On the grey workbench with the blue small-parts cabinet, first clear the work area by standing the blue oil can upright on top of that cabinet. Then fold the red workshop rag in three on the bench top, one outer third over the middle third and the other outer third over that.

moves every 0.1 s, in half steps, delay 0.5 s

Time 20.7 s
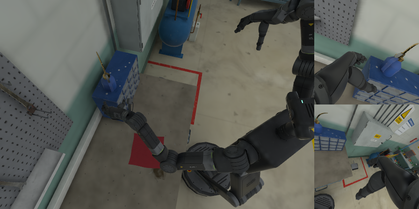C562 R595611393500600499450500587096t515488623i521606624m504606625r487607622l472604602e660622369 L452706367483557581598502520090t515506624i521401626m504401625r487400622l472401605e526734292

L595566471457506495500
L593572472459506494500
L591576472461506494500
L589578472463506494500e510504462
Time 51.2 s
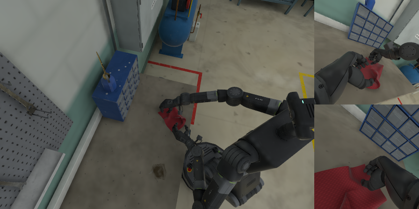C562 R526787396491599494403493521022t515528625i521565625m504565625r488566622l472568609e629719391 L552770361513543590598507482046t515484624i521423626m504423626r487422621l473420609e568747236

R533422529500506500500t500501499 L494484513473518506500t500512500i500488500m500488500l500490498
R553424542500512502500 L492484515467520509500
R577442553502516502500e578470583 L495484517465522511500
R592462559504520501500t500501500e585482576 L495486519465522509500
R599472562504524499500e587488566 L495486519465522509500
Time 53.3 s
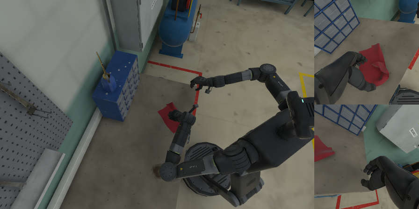C562 R581762435489599508422486561021t515528625i521565625m504565625r488566622l472568609e684706427 L548768375524597498569482430080t515501625i521406626m504406626r487406621l473406607e526734286

L505514532467520509500
L507514531467520509500
L506510527471518509500
L505508521477516508500e513482557
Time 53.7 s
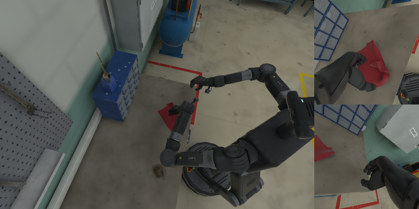C562 R581762435489599508422487561021t515528625i521565625m504565625r488566622l472568609e684706427 L548771380516595473560469426080t515501625i521406626m504406626r487406621l473406607e527735303

L504504514484510504500e505482536
hold
hold
hold
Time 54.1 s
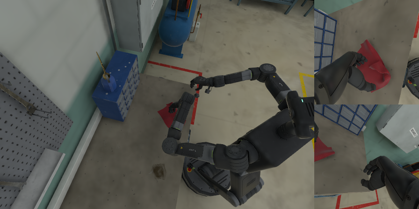C562 R581762435489599508422487561021t515528625i521565625m504565625r488566622l472568609e684706427 L548774386506587451552456427080t515501625i521406626m504406626r487406621l473406607e531734318

hold
hold
L501496496
hold
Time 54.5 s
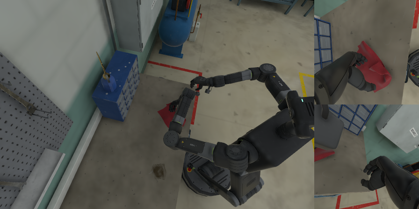C562 R581762435489599508422487561021t515528625i521565625m504565625r488566622l472568609e684706427 L548774387502583445549451428080t515501625i521406626m504406626r487406621l473406607e532732323

hold
hold
L503514495
L507528493
L512532486
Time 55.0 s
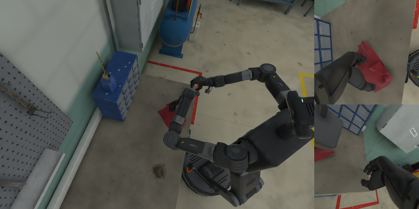C562 R581762435489599508422487561021t515528625i521565625m504565625r488566622l472568609e684706427 L548774387502584445549452428080t515501625i521406626m504406626r487406621l473406607e532732323

L516524483
L517512481
L517504481
L515500479
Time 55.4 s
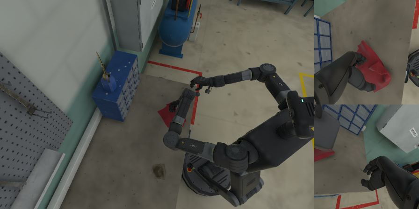C562 R581762435489599508422487561021t515528625i521565625m504565625r488566622l472568609e684706427 L549777386502583445550451428080t515501625i521406626m504406626r487406621l473406607e532733322

L515498481
L515498481e495498491
L516498483e491492493
L512498488
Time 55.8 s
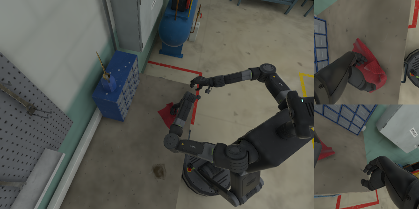C562 R581762435489599508422487561021t515528625i521565625m504565625r488566622l472568609e684706427 L551780383502584445550452428080t515501625i521406626m504406626r487406621l473406607e532735319

hold
hold
hold
L511494494
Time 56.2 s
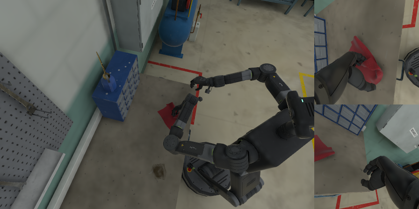C562 R581762435489599508422487561021t515528625i521565625m504565625r488566622l472568609e684706427 L554780380502584445550452428080t515501625i521406626m504406626r487406621l473406607e531735318

L520488487500502500500e494490501
L526484482e490482502
L522482483e490480502
L522480483e492484501
L517478481e490482500
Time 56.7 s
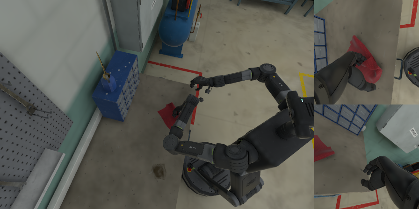C562 R581762435489599508422487561021t515528625i521565625m504565625r488566622l472568609e684706427 L555780379502584445550452428080t515501625i521406626m504406626r487406621l473406607e531735318

L515476479500500500500e490482500
L513476482e490482500
L512484486e494488501
hold
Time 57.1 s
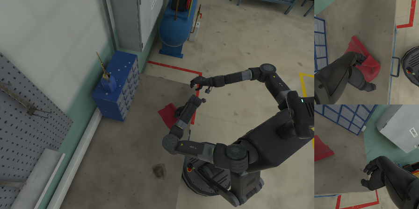C562 R581762435489599508422487561021t515528625i521565625m504565625r488566622l472568609e684706427 L559777376501584445549452427080t515501625i521406626m504406626r487406621l473406607e529731318

hold
hold
L501502492506504501500
L501506482513506504500e486490472
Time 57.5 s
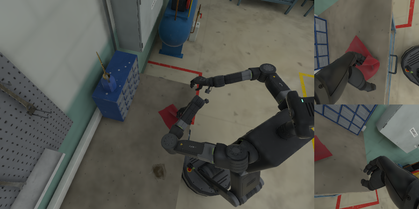C562 R581762435489599508422487561021t515528625i521565625m504565625r488566622l472568609e684706427 L562774373501584445549452427080t515501625i521406626m504406626r487406621l473406607e527728317

L502508473517508504500e480484463
L502508471517508504500e480482461
L501510469517510504500
L502510471517510504500
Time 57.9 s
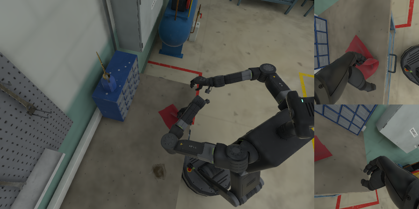C562 R581762435489599508422487561021t515528625i521565625m504565625r488566622l472568609e684706427 L562773373501584446548453426080t515501625i521406626m504406626r487406621l473406607e527728317

L502510471517510504500
L502510471517508504500
L502510471517508504500
L502508475514508502500
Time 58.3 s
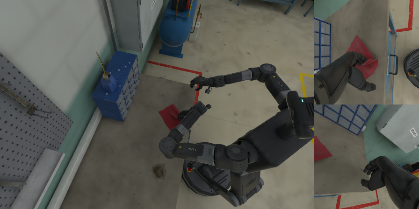C562 R581762435489599508422487561021t515528625i521565625m504565625r488566622l472568609e684706427 L562776368495590456545462419080t515501625i521406626m504406626r487406621l473406607e524725309

L502504484
hold
hold
hold
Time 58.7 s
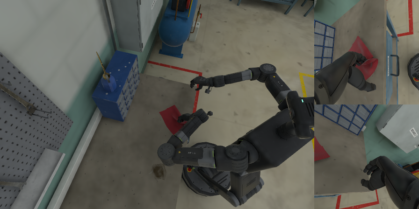C562 R581762435489599508422487561021t515528625i521565625m504565625r488566622l472568609e684706427 L562778363491594467541473413080t515501625i521406626m504406626r487406621l473406607e522725300

hold
L504498499
L506498501503496495500
L507500505507494491500
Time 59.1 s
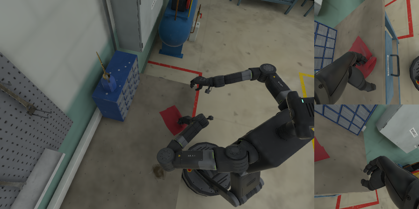C562 R581762435489599508422487561021t515528625i521565625m504565625r488566622l472568609e684706427 L562779361490595470539476411080t515501625i521406626m504406626r487406621l473406607e521725296

L507500505508492487500
L509502505508492487500
L509504503508492487500
L509504503508492489500
L508506501506492489500
